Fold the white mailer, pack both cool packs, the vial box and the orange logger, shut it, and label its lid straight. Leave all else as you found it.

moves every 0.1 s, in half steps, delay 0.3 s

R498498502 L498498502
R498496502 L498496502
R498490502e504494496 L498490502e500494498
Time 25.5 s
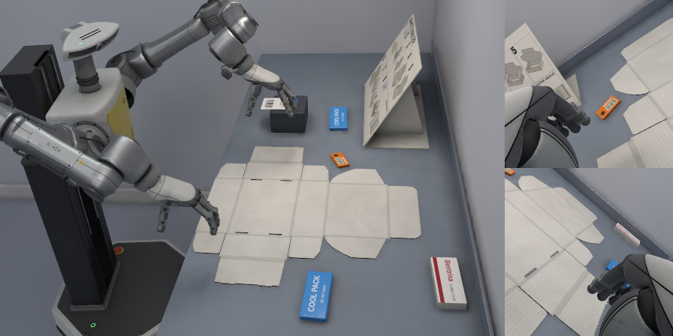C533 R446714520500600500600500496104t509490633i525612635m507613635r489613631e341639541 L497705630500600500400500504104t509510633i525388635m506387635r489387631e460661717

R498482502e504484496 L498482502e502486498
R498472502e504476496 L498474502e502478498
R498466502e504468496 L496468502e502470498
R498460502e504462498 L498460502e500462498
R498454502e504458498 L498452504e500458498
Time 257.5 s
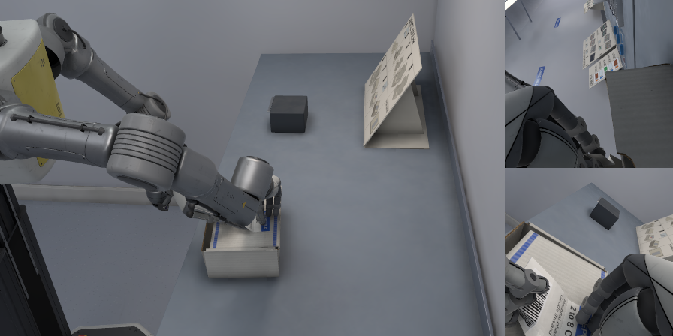C533 R489719531501600506522493597012t516537634i524564635m507565635r489565631e450617445 L468716528594533487502531595000t517457634i525443636m506450634r489447631e406705644

Rt499501500r500495500 L458492503t499510499m500492500r500490500
Rt499498501 L456488509500498500500m500501500e484504508
Rt499499501r500501500 L458486513t500497500m500501500e486500512
Rt499497501i500501500 L474490509t500497500i500501499m500499500
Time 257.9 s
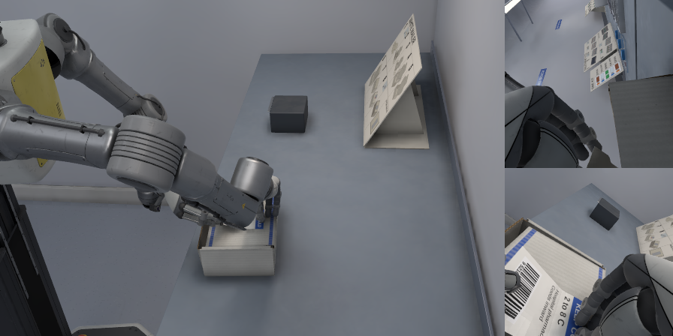C533 R489720531501600507522493597002t518544632i525561634m507564635r489565631e450617445 L462715528593533486503531595026t515473634i525433636m506429635r489435631e403707644

Lt501490499i500504498m500500499
Rt499496502i500502501 L500500502t501486497i499507498m500503499
Lt500491498i499504499m500502499
Lt500497500m500501500
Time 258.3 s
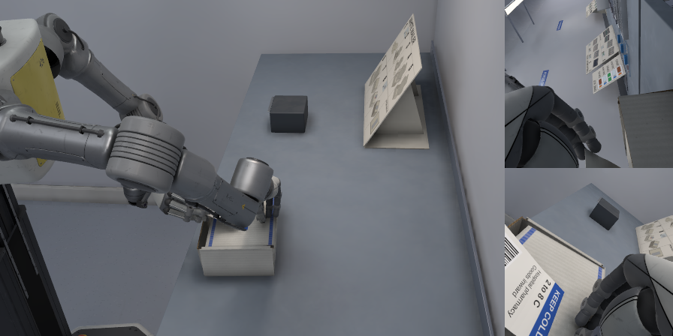C533 R489720531502600507522493597003t518543632i525561634m507564634r489565632e450618445 L455713530594533487502531595023t515471633i525433635m506430635r489430631e400708646

Rt499495501 Li500499500
Rt498491502i500502500m500501500 Lt499501501i500498501
Rt498490502 L500500502t499501500m500501500
Rt498489503m500501501 Lt499502500i501498500
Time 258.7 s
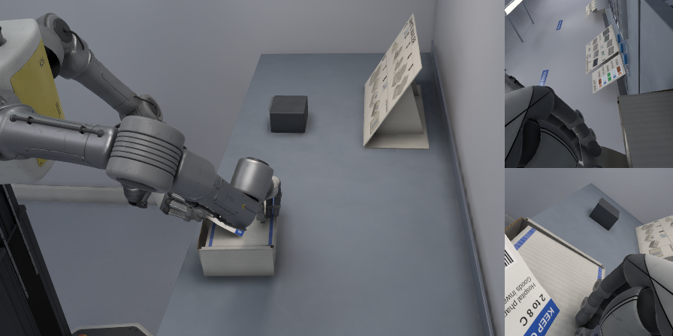C533 R489720531502600507522493597003t518544632i525563635m507564635r489565632e450618445 L455713530594533487502531595012t517462632i524437634m506432634r489430631e400708646

Rt498488503 Li501498500
Rt498487503 Lt499502501
Rt497486503
R498496496t497485504 L498494500
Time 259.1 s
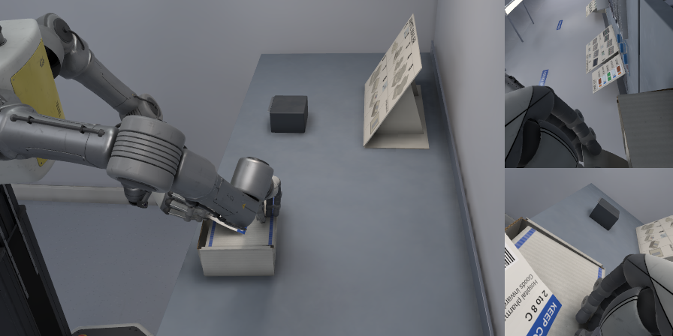C533 R490720531502600507522493597006t517542632i525565635m507564635r489565632e450618445 L455713530594533487502531595015t516464633i525435634m506432634r489430631e400707646

R498476496t497484504 L498486500
R496466484 L500480498
R495470464t500503499 L502482498500498500500
R495480448t502508498 L504484500
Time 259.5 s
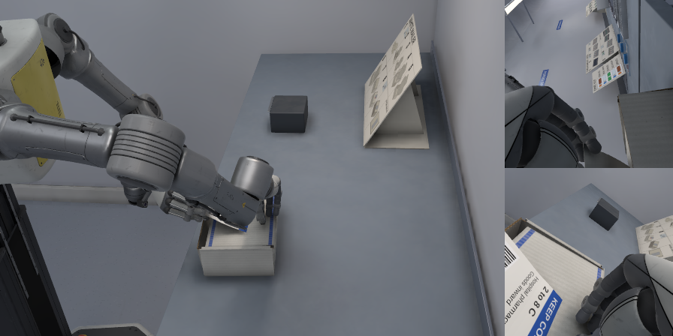C533 R490719531502600507522493597016t515533635i525565635m507564635r489565632e450617445 L455713530594533487502531595017t516466634i525434634m506433634r489430631e400707646

R495482442t502509498 L506486500500496498500
R497484442500502502500 L510488500500496498500
R497484442 L514492498500494500500
R497484444 L518496500500492500500
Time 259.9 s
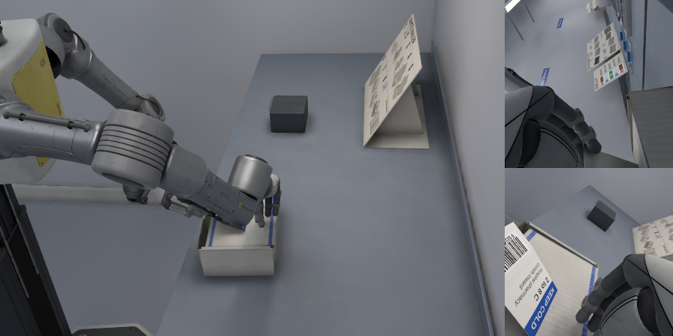C533 R489713521502600507522493597014t516534635i525565635m507564635r489565632e445611438 L457709530594533489501531595017t516466634i525434634m506433634r489430631e402707645

R497484444500502500500 L518498500500490500500
R497488456 L522500498500490500500t500501500
R496494478 L530504499500488500500e512504478
L528510501500488500500e508504480
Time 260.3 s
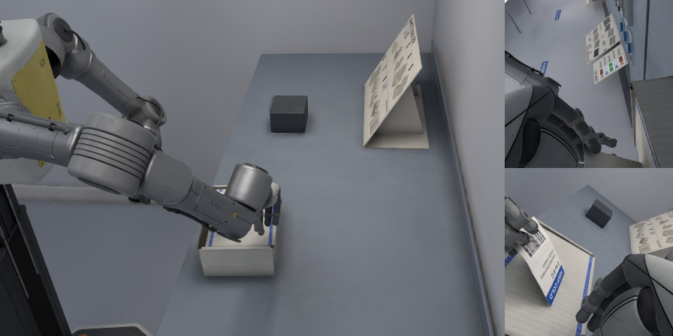C533 R489710510501600507523493597012t516536634i525565635m507565635r489565632e440608432 L460708530594533493496531595017t516466634i525434634m506433634r489430631e403707643

L518516502500492500500t500499500e500506486
L508520502e496506494
L500522502e494504498
L496518502e494502500
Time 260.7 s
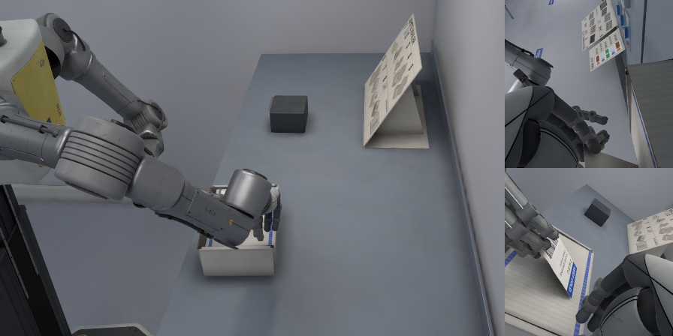C533 R489710506501600507524493597012t516536634i525565635m507565635r489565632e437607429 L466710530594533501489531594017t516466634i525434634m506433634r489430631e404709639

L496512500e498500498
L498506500
hold
hold
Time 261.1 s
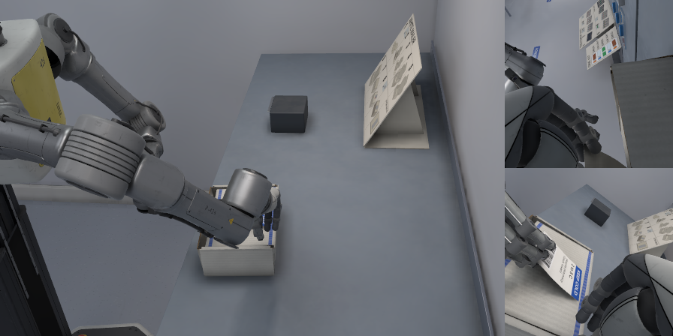C533 R489710506501600507524493597012t516536634i525565635m507565635r489565632e437607429 L467714530594533501488531594016t516465634i525434634m506433634r489430631e402710638

Lt499501500
hold
hold
hold
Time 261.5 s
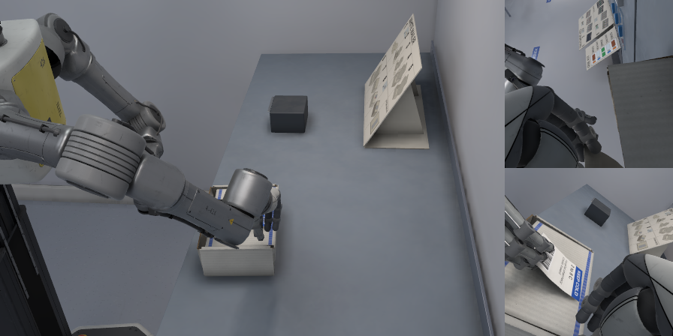C533 R489710506501600507524493597012t516536634i525565635m507564635r489565632e437607429 L467715530594533501488531594016t516466634i525434634m506433634r489430631e402710638

L498496504t500499499
hold
Lt500499500
hold
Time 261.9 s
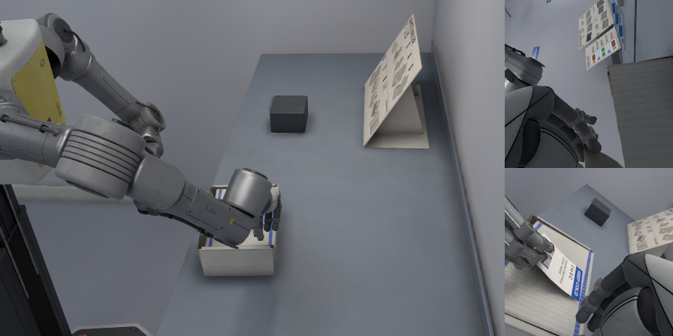C533 R489710506501600507524493597012t516536634i525565635m507565635r489565632e437607429 L467715530594533501488531594017t516466634i525434634m506433634r489430631e402710638

hold
R499502536500490500500 L498498504
R498504574500480500500 L496498506500504500500
R500506592498476500500 L498500510500506500500
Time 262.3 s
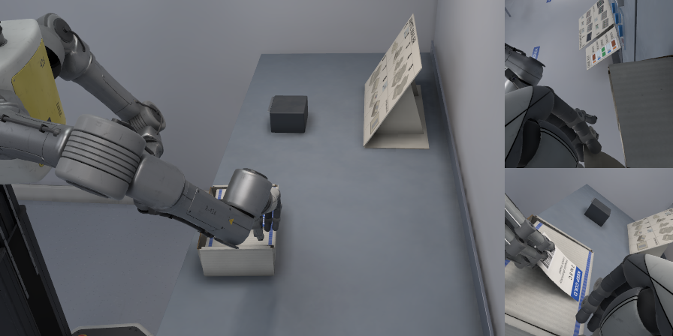C533 R489710506501600507524493597012t516536634i525565635m507565635r489565632e437607429 L467714530594533501488531594016t516465633i525434634m506433634r489430631e402710638

R500506592498476498500 L498500512498506500500
R500506590500476498500 L498498506
R498510582500478500500 L498498502500502500500
R499522552500486500500
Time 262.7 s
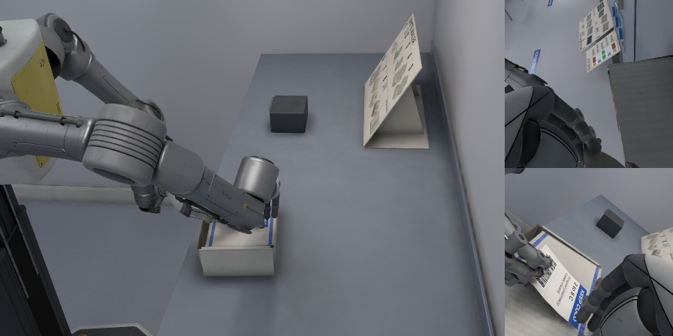C533 R489711520500600507511493599012t516536634i525565635m507565635r489565632e444608438 L467715531594533499491531595016t516465633i525434634m506433634r489430631e402709640

R498536520
R496536500 L498500498
R498526498 L500502498
R498518500
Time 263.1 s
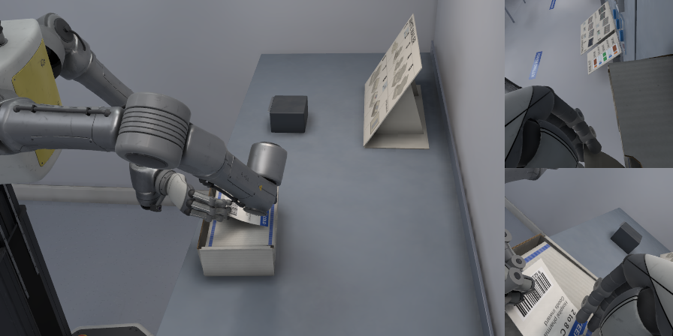C533 R490715534499600506497494600012t516536634i525565635m507565635r489565632e452611452 L467715531594533497492531595016t516465633i525434634m506433634r489430631e402708641

R498514500
L500498502500500514500t500503501i500498501m500499501
Rt500499501 L502498502501500528500
Rt500498501 L504500500503500534500
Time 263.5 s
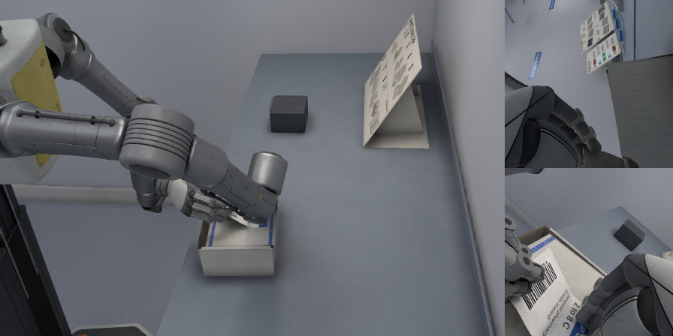C533 R489719534500600507498493600011t516537634i525565635m507565635r489565632e453616452 L467715531594533497492531595016t516465634i525434634m506433634r489430631e402708641

L502500500503500536500t500502501e546474499
L502500500503500536500
Rt499497501 L502500500503500536500t500502500
L502500502501500536500t500500499
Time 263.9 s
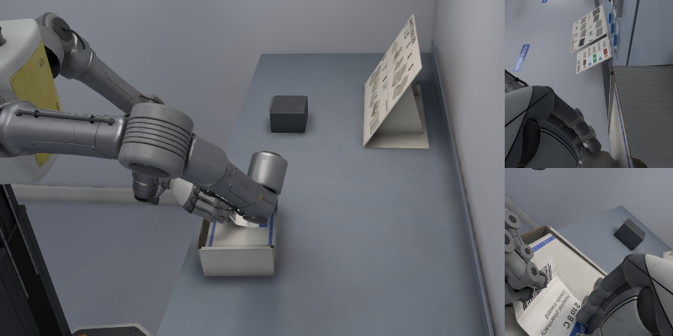C533 R490719534500600506498494600010t517538634i525565635m507565635r489565632e453616452 L467716531586550498487528595019t516467634i525432635m506431635r489430631e407706641

L504500502501500536500i500499500
Rt499496502 L504502500503500536500t500499500
R498510500 L504502500503500536500
R498498500 L504500500503498536500
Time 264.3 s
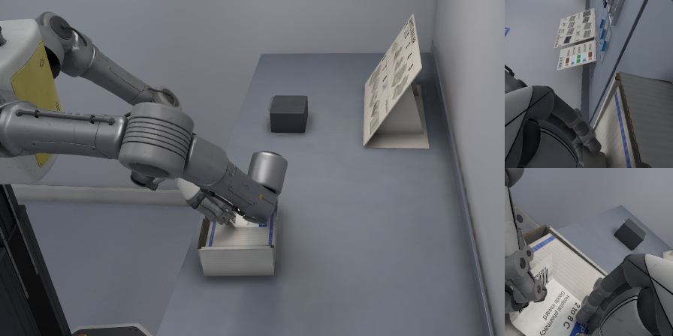C533 R490719534500600506498494600011t516538634i525565635m507565635r489565632e453616453 L467717531570571498480522596021t515468634i525432635m506431635r489430631e416700641

R494486500t499495501 L504500500501500534500e542460499
R476486501502492500500 L500498500500500522500
R458494503502482500500t500500499
R464512501t501503499
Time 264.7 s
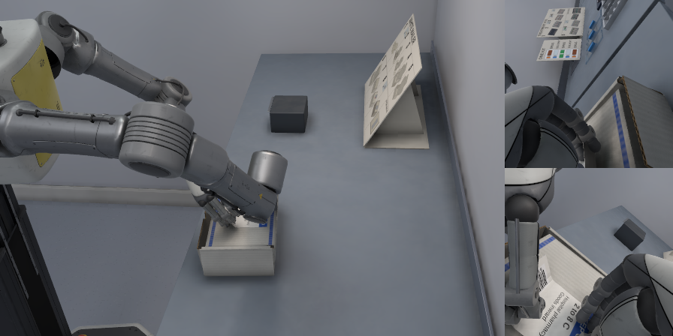C533 R489719534500600506498494600014t516535635i525565635m507565635r489565632e453615452 L468719531547588500475513596020t516468634i525431635m506431635r489430631e426691640

R482524502500494500500
R496520502
hold
hold
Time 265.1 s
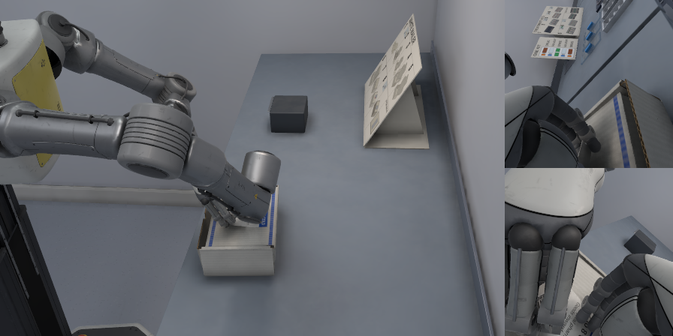C533 R484719534499600507490493599013t516536634i525565635m507565635r489565632e452615451 L467719531544590500474512596020t516468634i525431635m506431635r489430631e427690640

R498516502
hold
hold
hold
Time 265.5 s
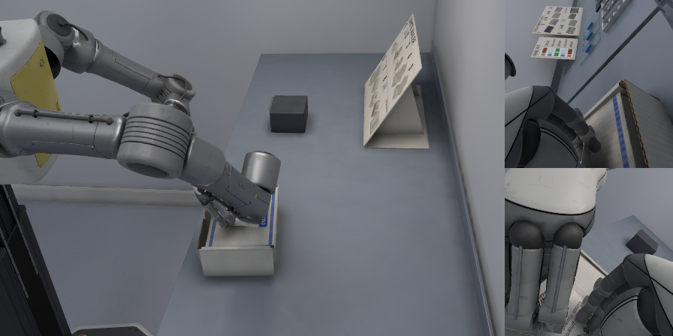C533 R484720534499600506489494599012t516537634i525565635m507565635r489565632e453616452 L467719531544590500474512596020t516468634i525431635m506431635r489430631e427690640

Rt500499501
L502500502
hold
Rt500498501
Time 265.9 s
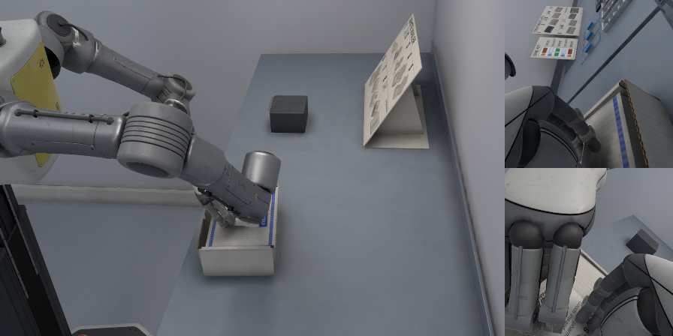C533 R484720534499600506489494599011t516537634i525565635m507565635r489565632e453616452 L467719531544590500474512596020t516468634i525431635m506431635r489430631e427690640

hold
hold
R498516502 L496498502
L492498502
L488498502
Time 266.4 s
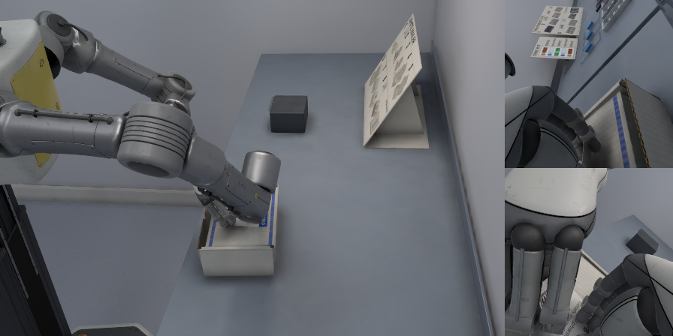C533 R484719534499600506489494599011t516537634i525565635m507565635r489565632e453616452 L467719531544590500474512596020t516468634i525431635m506431635r489430631e427690640

L486498502
Rt500497501 L484496502
L484496502
L488498502
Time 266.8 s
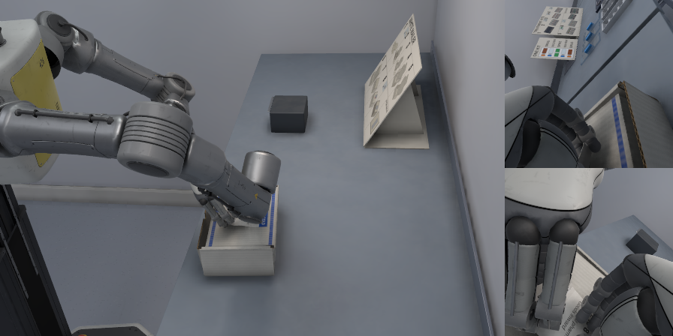C533 R484719534499600506489494599011t516537634i525565635m507565635r489565632e453616452 L466719531544590500474512596020t516468634i525431635m506431635r489430631e427690641

hold
hold
hold
Ri500500501 L490494504
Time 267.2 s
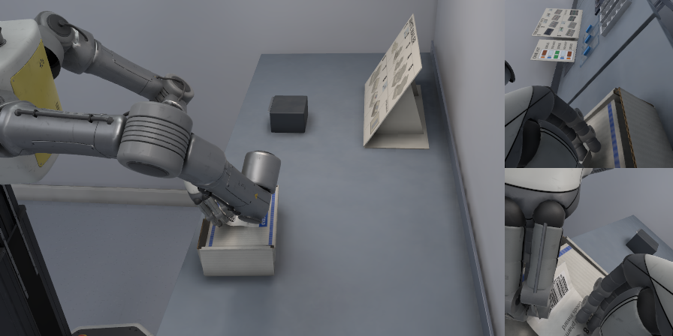C533 R484719534499600506489494599011t516537634i525565635m507565635r489565632e453616452 L463718531544590500474512596020t516468634i525431635m506431635r489430631e426691641

Rt499497501 L476490503m501500500
L468480507
Ri501501500 L468472515498498500500m501502499
L473462535488492500500m500501499
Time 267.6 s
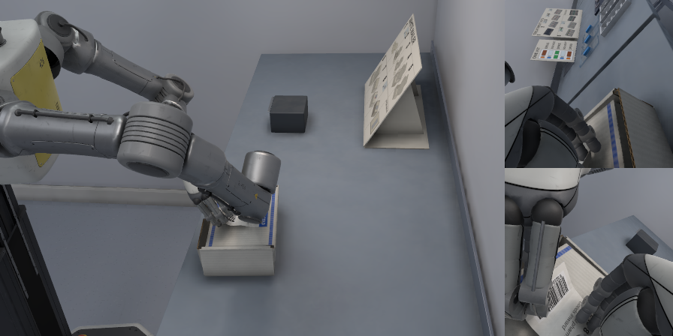C533 R484719534499600506489494599011t516537634i524564635m507565635r489565632e453616452 L461717532544590500474512596021t516468634i525431635m506430636r489430631e425692641

R498512502 L477460558478484498500
R498496502t499496501 L483462570472478497500m499500500
R494480502502502500500 L488468574470476495500e412518572
R476476503502516500500 L496476576470478495500e402512576
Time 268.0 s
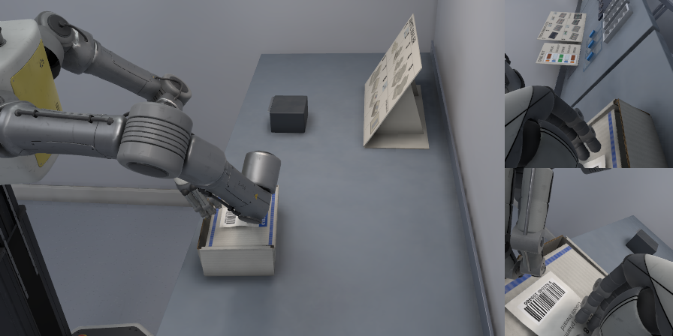C533 R484719534499600506489494599011t516537634i525565635m507565635r489565632e453616452 L456712535544590498472516595020t516468634i525431635m507431635r489430631e423693644

R456484503502528500500t500501499 L500484578470478495500e392508572
R462510501500522498500t500502499 L504490580470478495500
R484532498 L508492582470476495500
R498530500t500501500 L514494582470476495500
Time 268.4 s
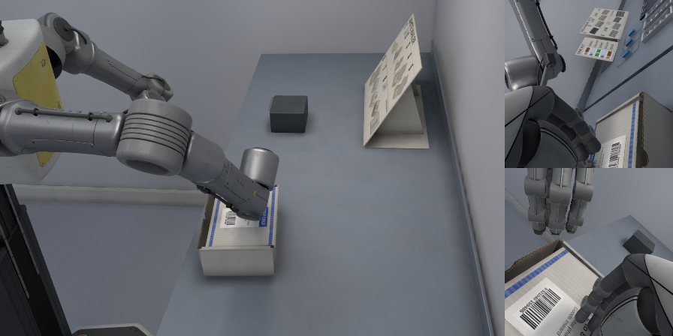C533 R482717535499600507493493600015t516534635i525565635m507565635r489565632e451613450 L454705550547587486458536584020t516468634i525431635m506431635r489430631e404697659

R502508500 L516496582470476495500
R500490500 L514496582470478495500
R496474500502502500500 L512494582470476495500
R478474502502516500500 L512494582470476495500
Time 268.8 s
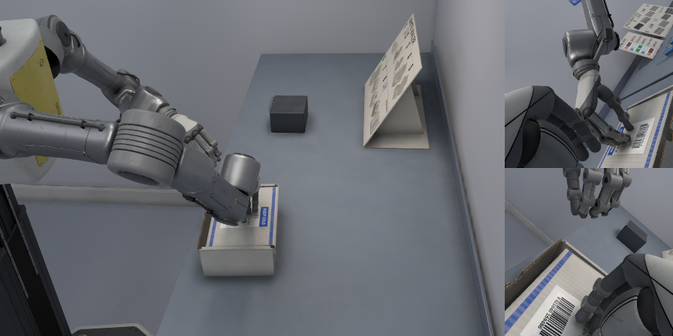C533 R478720535501600506503494600012t516536634i525565635m507565635r489565632e450616447 L456702568553581475446555564020t516468634i525431635m506431635r489430631e374698672

R460490501500528500500 L508494576472478495500
R468516499500520500500 L503496548484484496500
R486532500
R500528500 L504502502
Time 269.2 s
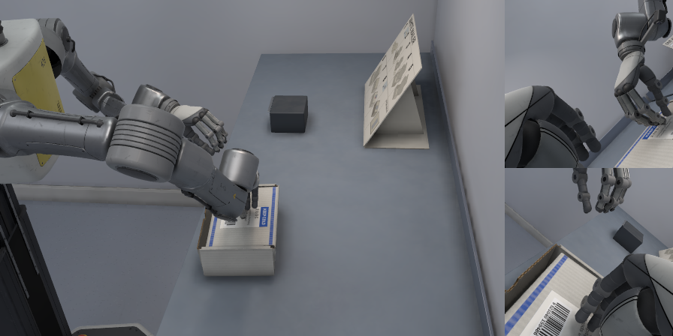C533 R476716535500600507508493599012t516536634i525565635m507565635r489565632e449613445 L460701583558574467439567543020t516468634i525431635m506431635r489430631e357700673

R502510500
R500490500
R496474500502502500500
R478474502502508500500
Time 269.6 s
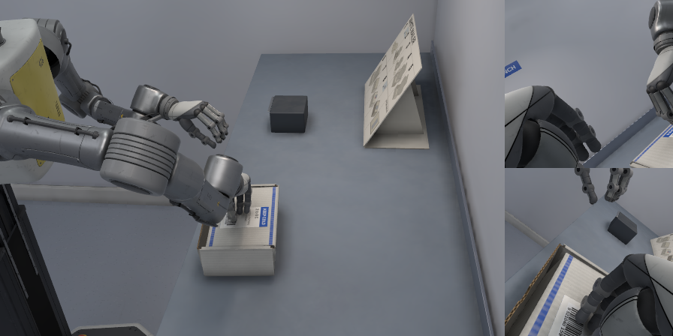C533 R472720535501600507517493598012t516537634i525565635m507565635r489565632e448617443 L460700589562571466438570535020t516468634i525431635m506431635r489430631e349702670

R464488501500514498500
R470514499
R486534500500504500500
R498528500
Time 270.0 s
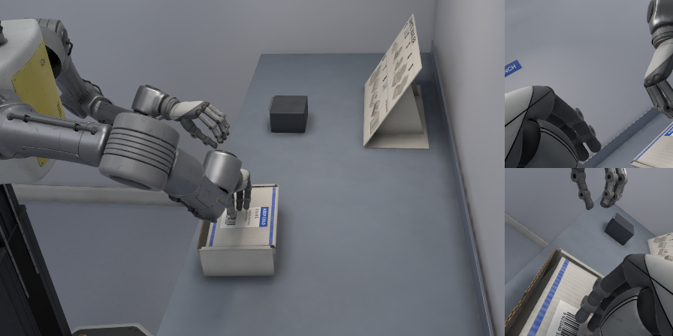C533 R470716536501600507521493598012t516536634i525565635m507565635r489565632e447615441 L461701589562571466438570534020t516468634i525431635m506431635r489430631e348702669

R500504498
R500470492
R502436480502502500500
R507434452
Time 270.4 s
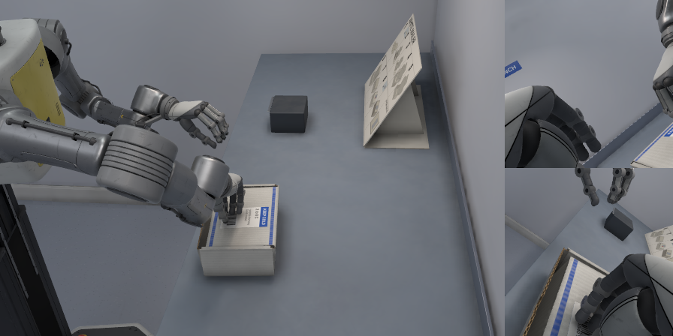C533 R467720536501600506524493597012t516537634i525565635m507565635r489565632e447619440 L460700589562571466438570534020t516468634i525431635m506431635r489430631e349702669

R512456422500502500500
R514474406500502500500
R516484400500504500500
R518486402
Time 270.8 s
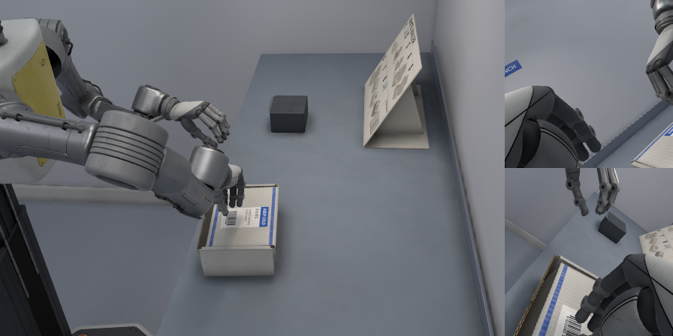C533 R469711531502600507525493597012t516536634i525565635m507565635r489565632e443610436 L461701590562571466438570534020t516468634i525431635m506431635r489430631e349702669

R518488410
R509492444
R500496480
hold
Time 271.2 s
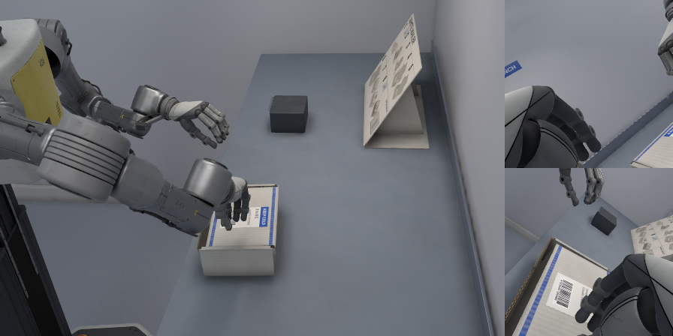C533 R472707511502600508527492596012t516536634i525565635m507565635r489565632e432604424 L460701589562571466438570534020t516468634i525431635m506431635r489430631e349702669

hold
hold
hold
L496498498
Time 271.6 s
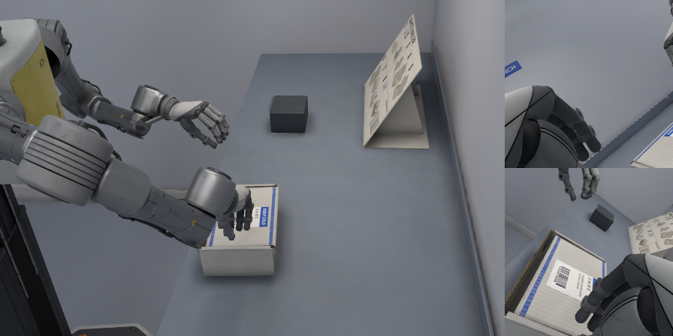C533 R473706503502600507527492596012t516536634i525565635m507565635r489565632e428602421 L460701589562571466438570534020t516468634i525431635m506431635r489430631e349702669

R498498498 L494498498
hold
hold
hold
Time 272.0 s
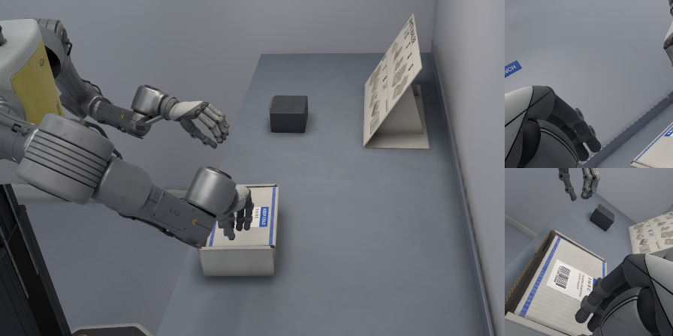C533 R473706503502600507527493596012t516536634i525565635m507565635r489565632e429602421 L460701589562571466438570534020t516468634i525431635m506431635r489430631e348702669

R484488482502506500500t500497500i499503500m500503500r500504500 L494494510t499503500i500496500m500496500r500497500
R471476463504510498500t499493500i499507500m500507500r500507500 L490490520t499507500i500493500m500493500r500493500
R463470453504512498500t499491500i500509500m500510500r500510500 L485486524t498510500i500490500m500490500r500490500
R463470453504512498500t498490500i500510500m500511500r500510500 L485486524t498511499i500490500m500489500r500489500
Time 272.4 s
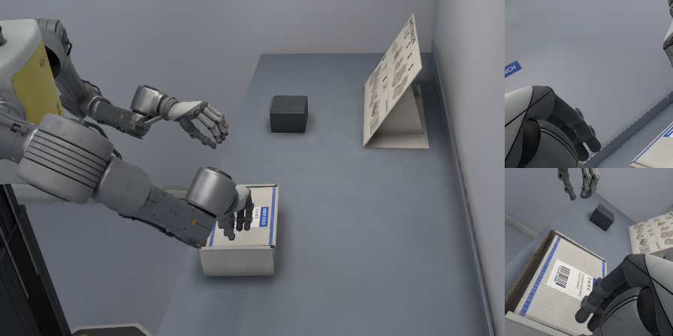C533 R473705503502600507527493596012t516536634i525565635m507565635r489565632e429602421 L460700589562571466438570534020t516468634i525431635m506431635r489430631e348702669

R467472455504512498500t498489500i500511500m500511500r500511500 L489486524t498510499i500490500m500489500r500490500
R467474455504512500500t498489500i500511500m500510500r500511500 L491488526t499507500i500493500
R467472455504512500500i500508500m500508500 L489488526m500497500
R467472459504510500500m500504500 L488488522
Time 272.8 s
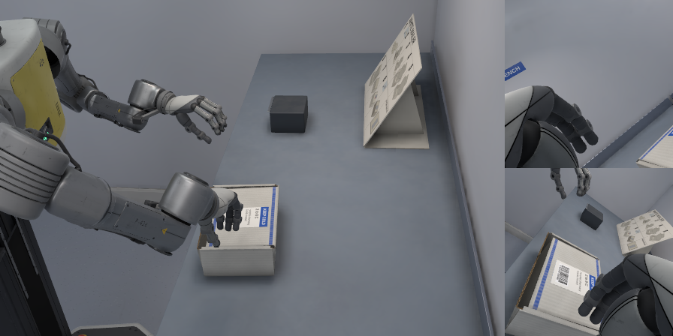C533 R466699492505599510537489592038t514524635i525578635m507579635r489579632e413599410 L457698595562571466438570535048t513481634i525418635m506417635r489416631e344697674

R479482476502506500500 L492492514
L496496506
R500500500
R502500502500500500500
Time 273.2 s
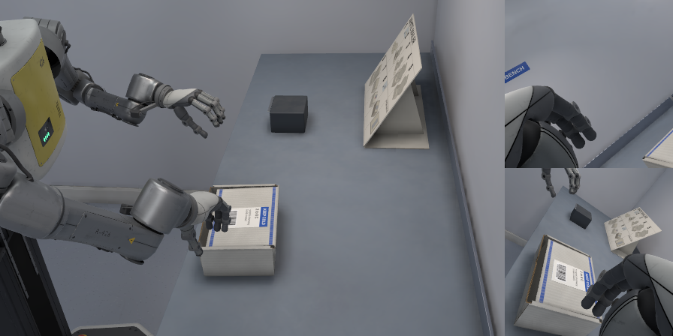C533 R460694484506599513543486589053t513516635i525586635m507586635r489586632e401597405 L456695599562571466438570534055t513485634i525414635m506414635r489414631e342694677

hold
R496498500
hold
hold
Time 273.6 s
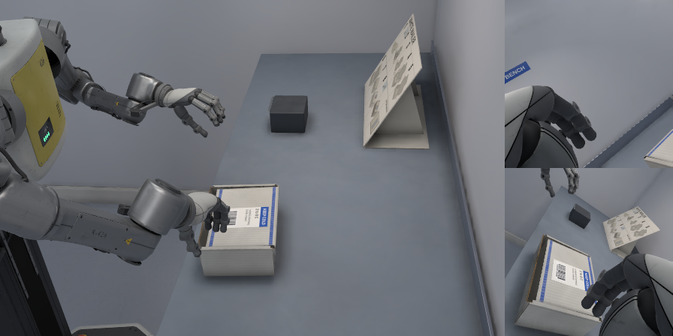C533 R460694484506599513543486589053t513516635i525586635m507586635r489586632e400597404 L456696599562571466438570534055t513485634i525414635m506414635r489414631e341693677

hold
hold
hold
hold
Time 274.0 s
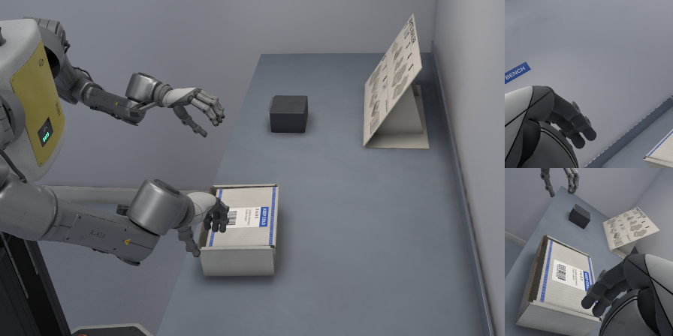C533 R460694484506599513543486589053t513516635i525586635m507586635r489586632e400597404 L456695599562571466438570534055t513485634i525414635m506414635r489414631e341693677

hold
hold
hold
hold
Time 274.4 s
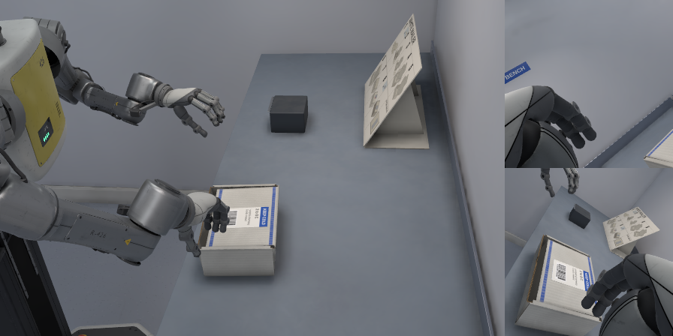C533 R460694484506599513543486589053t513516635i525586635m507586635r489586632e400597404 L456695599562571466438570534055t513485634i525414635m506414635r489414631e341693677

hold
hold
hold
hold
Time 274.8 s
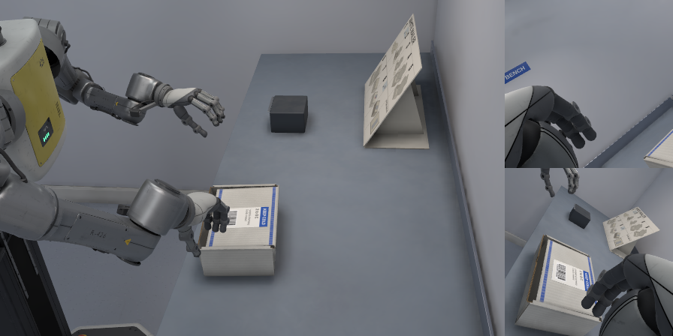C533 R460694484506599513543486589053t513516635i525586635m507586635r489586632e400597404 L456696599562571466438570534055t513485634i525414635m506414635r489414631e341693677

done
